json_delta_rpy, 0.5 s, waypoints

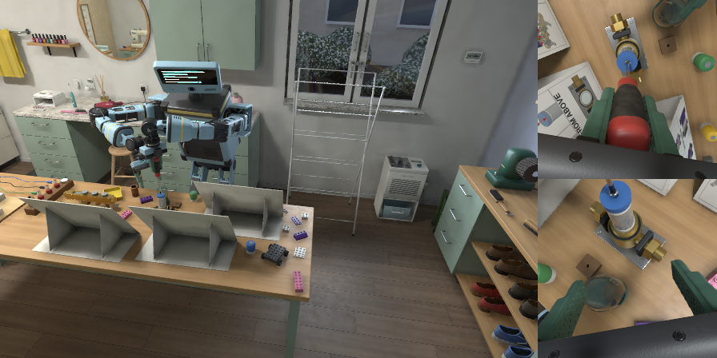R 478 -101 165, 32 47 -82, 82 -57 -1, 90. L 544 -7 295, 1 0 -100, -89 46 -1, 29. Base. Camera 1727 797 1057, -84 -18 -52, -23 97 3

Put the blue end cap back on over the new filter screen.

{"right": {"position": {"x": 0.9, "y": -0.1, "z": 0.7}, "rotation": {"roll": -0.4, "pitch": 0.2, "yaw": -0.2}}, "left": {"position": {"x": 0.5, "y": -1.9, "z": -2.0}, "rotation": {"roll": 0.0, "pitch": 0.2, "yaw": -61.4}, "grip": 0.00}, "base": {"forward": 0.2, "left": -0.4, "turn_left": 0.0}}
